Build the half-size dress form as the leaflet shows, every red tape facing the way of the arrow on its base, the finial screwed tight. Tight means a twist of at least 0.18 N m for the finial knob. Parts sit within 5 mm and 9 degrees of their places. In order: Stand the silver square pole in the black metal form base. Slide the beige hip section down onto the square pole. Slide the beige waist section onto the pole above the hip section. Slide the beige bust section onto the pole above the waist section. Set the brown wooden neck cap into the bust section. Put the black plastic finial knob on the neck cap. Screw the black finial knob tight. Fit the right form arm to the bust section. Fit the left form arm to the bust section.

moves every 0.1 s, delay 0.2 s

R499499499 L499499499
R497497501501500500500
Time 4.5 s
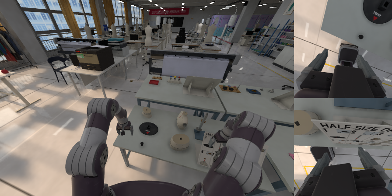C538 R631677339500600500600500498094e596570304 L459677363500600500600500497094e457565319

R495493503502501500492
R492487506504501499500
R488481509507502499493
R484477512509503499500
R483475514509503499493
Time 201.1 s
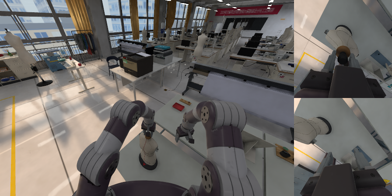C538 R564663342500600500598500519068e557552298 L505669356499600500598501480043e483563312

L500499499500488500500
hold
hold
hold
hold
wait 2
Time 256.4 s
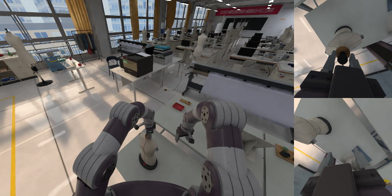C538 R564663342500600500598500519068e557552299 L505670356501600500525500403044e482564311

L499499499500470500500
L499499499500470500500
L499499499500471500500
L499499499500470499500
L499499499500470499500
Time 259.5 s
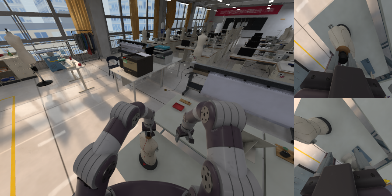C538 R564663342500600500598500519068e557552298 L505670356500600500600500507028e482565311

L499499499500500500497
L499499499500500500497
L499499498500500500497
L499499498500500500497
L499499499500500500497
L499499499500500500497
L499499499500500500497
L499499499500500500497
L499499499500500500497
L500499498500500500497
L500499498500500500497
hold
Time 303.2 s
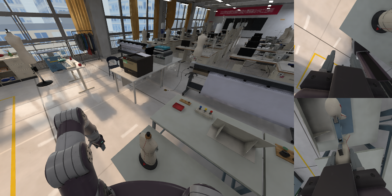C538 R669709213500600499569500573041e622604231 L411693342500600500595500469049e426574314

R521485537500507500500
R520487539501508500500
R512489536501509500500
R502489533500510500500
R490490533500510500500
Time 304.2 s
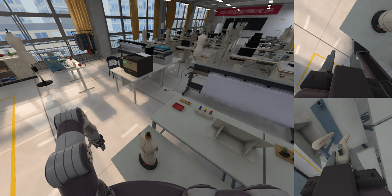C538 R673696248501600499588499547041e622590252 L411693342500600500595500469049e426574314

R463494536501510501500
R466495533501510501500
R467495531501510501500
R468495531501510501500
R468495531501510501500
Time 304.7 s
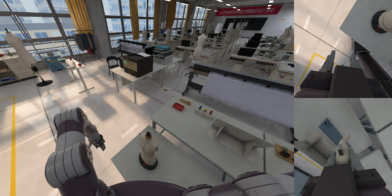C538 R654693269501600499596499529041e615577264 L411693342500600500595500469049e426574314

R468496531500511500500
R468496531500511500500
R467496531501510501500
R466496530501510501500
R466496529501510501500
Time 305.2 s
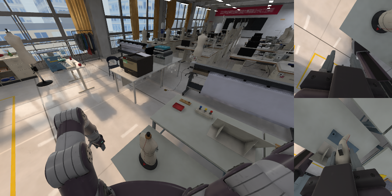C538 R637691286502600499600498509041e606571276 L411693342500600500595500469049e426574314

R465497528501510501500
R465498526501510500500
R463498525501510500500
R462497524501511501500
R461497522501511501500
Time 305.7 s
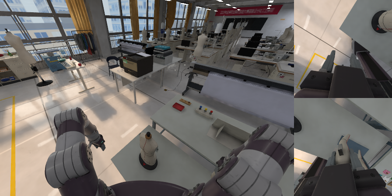C538 R618689302502600499599498490041e595567288 L411693342500600500595500469049e426574313

R461497521501511501500
R460497518500511501500
R459497517500512501500
R457497515501512501500
R456497514501511501500
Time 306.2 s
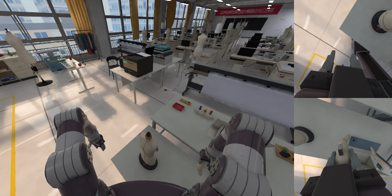C538 R597688315502600499595498469041e582565297 L411693342500600500595499469049e426574313

R456498512501511501500
R455498511501512501500
R456498510500512501500
R456498508500512501500
R457499507501512501500
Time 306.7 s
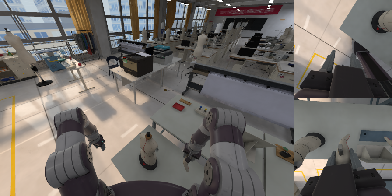C538 R573687323502600499585498448041e565563303 L411693342501600500595499469049e426574313

R459499505501511502500
R458500502500512502500
R457500498500513501500
R457500491500513501500
R456501485500513501500
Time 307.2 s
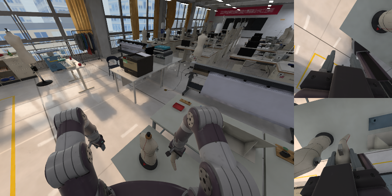C538 R549686326501600499571498429041e549563305 L411693342501600500595499469049e427574313

R456501483501513501500
R456500483500513501500
R457499486500513501500
R458500491500513501500
R460500498500513502500
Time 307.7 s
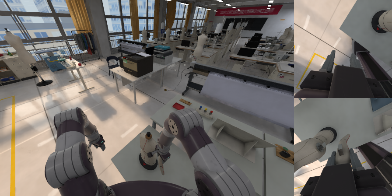C538 R525687320502600500551499414041e532563301 L412693342501600500595499469049e427574313

R461500504500513502500
R461500510500513501500
R460501513500513501500
R460501515500513501500
R461501515500512501500
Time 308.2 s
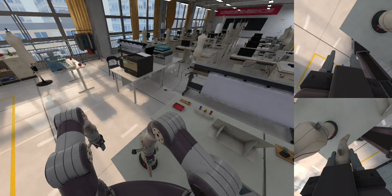C538 R503687320501600500528499404041e519566298 L412693342501600500595499469049e427574313

R467501514501510501500
R473501513501508501500
R481501510500506501500
R488500506500504501500
R494499503
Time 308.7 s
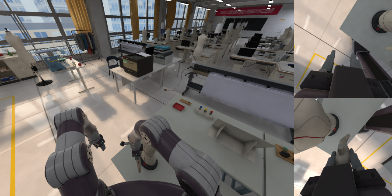C538 R483688328501600499507499400041e509572300 L412694342501600500595499469049e427574313

hold
hold
hold
hold
hold
R503500498
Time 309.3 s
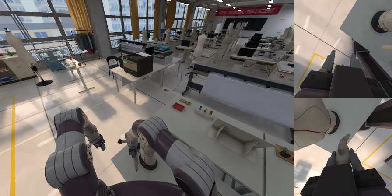C538 R479688330500600499503499400041e508574301 L412693342501600500595499469049e427574313

hold
hold
hold
B502503500
B509512500
R500499500 B518524501
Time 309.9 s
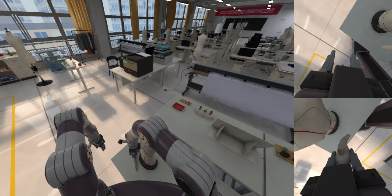C538 R480689330500600499503499400041e508574301 L412693342501600500595499469049e427574313

R497500503500500499500 L496502502500500500500 B525534501
R495501504 B529540501
B529539501
B523531501
B514519500
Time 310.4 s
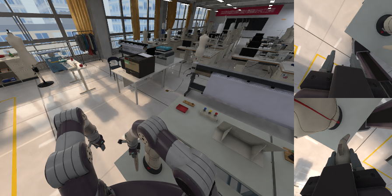C538 R479688330501600500503500400041e506574302 L411693342500600500595500468049e426574314

hold
hold
hold
hold
L495503504
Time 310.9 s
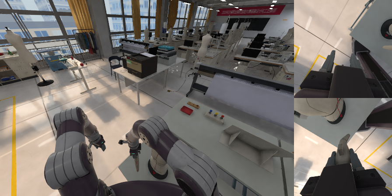C538 R482688328501600500503500400041e509573300 L413693340500600500595500469049e429573312

hold
hold
hold
hold
hold
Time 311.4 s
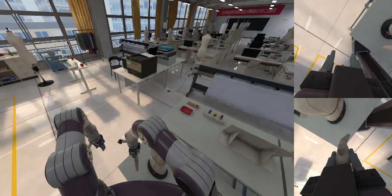C538 R480689329501600499503499400041e509574300 L412694341501600500595499468049e428574312

R500499501500502500500
R500500504500503500500
R501500506500505500500
R503499507500508500500
R505499509501510501500
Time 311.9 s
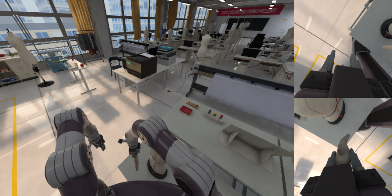C538 R480688331501600499501499400041e508574302 L412694342500600500595500468049e427574313

R505500511501511501500
R506500512501512500500
R506501512501513500500
R506501513501514501500
R507500512500513501500
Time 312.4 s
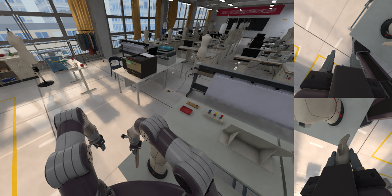C538 R482689336500600500481500402041e509576305 L412693342500600500595500468049e427574313

R508500511500513500500
R509501510500513500500
R509501510501513500500
R510501510501513499500
R510501509500513499500
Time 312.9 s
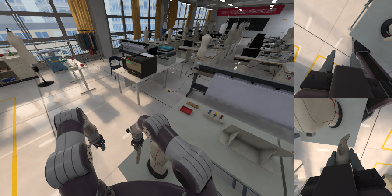C538 R485690343499600500457499410041e512578309 L412694341500600500595500468049e427574313

R510501509500512500500
R510502507500510500500
R508501504500508500500
R506500503500506500500
R504500502501504500500
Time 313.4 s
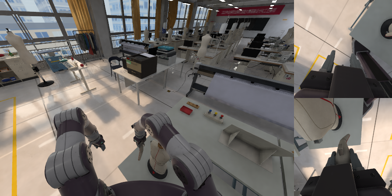C538 R490691349500600500437500422041e515580312 L412694341500600500595500468049e427574313

R503499500501502500500
R502499499500501500500
R501499499
hold
hold
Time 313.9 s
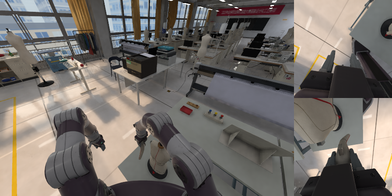C538 R492692350500600500432500427041e515580313 L412694341500600500595500468049e427574313

hold
R505499502
R509499506
R514500511
R517500514
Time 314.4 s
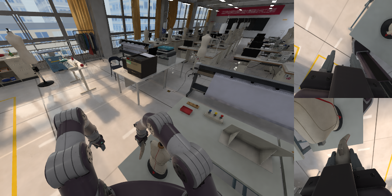C538 R493692351500600500432500427041e516580313 L412694341500600500595500468049e427574313

R519499515500501500500
R519499514
R517500510501501500500
R515502506
R511503501
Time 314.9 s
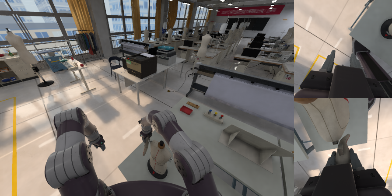C538 R502692359500600500431500428041e521582317 L412694341500600500595500468049e427574313

R506502497
R503500497
hold
R501499499
hold
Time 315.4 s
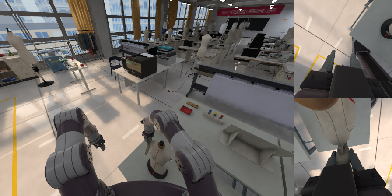C538 R506693360500600500431500428041e524583319 L412694341500600500595500468049e427574313

hold
R501501499
R501502499
R502503499
R502503499
R501503499
R501503499
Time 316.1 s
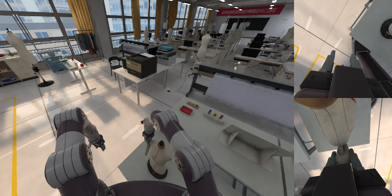C538 R506695360500600500431500428041e524583319 L412694341500600500595500468049e427574313

R501504499
R501499499
hold
hold
hold
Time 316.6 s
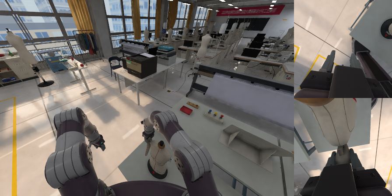C538 R506695360500600500431500428041e523584319 L412694341500600500595500468049e427574313

hold
hold
L505499498500499500500
L510499498500497500500
L517499497500495500500
L523500496500493500500
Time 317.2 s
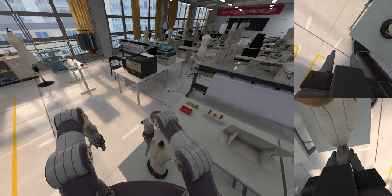C538 R506695360500600500431500428041e524584319 L413694341500600500595500470049e427574313

L529500495500491500500
L534500495500489500500
L537500495500488500500
L539500494500487500503
L538500494500487499500
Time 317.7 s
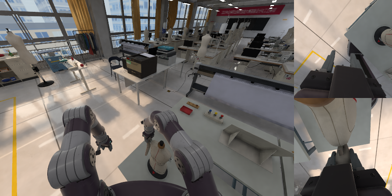C538 R506695360500600500431500428041e523584319 L427694340500600500599500486049e435572314

L538500495500488499496
L539500495500488499500
L539500495500487499495
L538501495500488499500
L536500495500489500500
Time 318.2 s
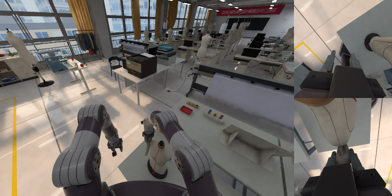C538 R505695360500600500431500428041e523584319 L448695337500600500599500511047e449571315

L531500495500490500500
L525500496500492499500
L518500497500494499500
L512500497500496499500
L506499498
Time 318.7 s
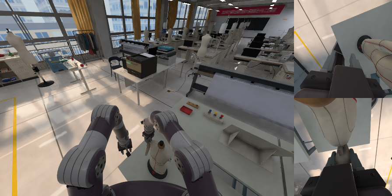C538 R505695360500600500431500428041e523584319 L464695336499600500596501529047e462571315

hold
hold
hold
hold
hold
